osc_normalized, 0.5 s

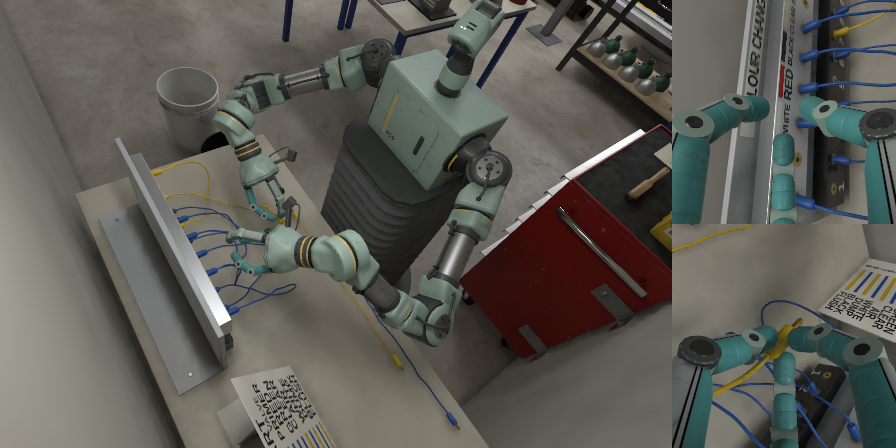R 467 -5 210, -10 77 -63, 82 43 39, 11, tips 0 -14 146, 10 6 145, -13 8 146. L 610 73 295, 53 -69 -50, -85 -42 -32, 27, tips 0 22 146, 19 -10 147, -18 -11 147. Base. Camera 786 430 1018, -44 -35 -83, -81 55 20

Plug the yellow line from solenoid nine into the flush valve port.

[0.112, -0.227, 0.099, -0.018, 0.008, -0.578, 0.90, 0.000, 0.000, 0.000, 0.000, 0.000, 0.000, 0.000, 0.000, 0.000, 0.000, 0.000, 0.000, 0.000, 0.000, 0.000, 0.62, 0.000, 0.000, 0.000, 0.000, 0.000, 0.000, 0.000, 0.000, 0.000, 0.000, 0.000, 0.000]
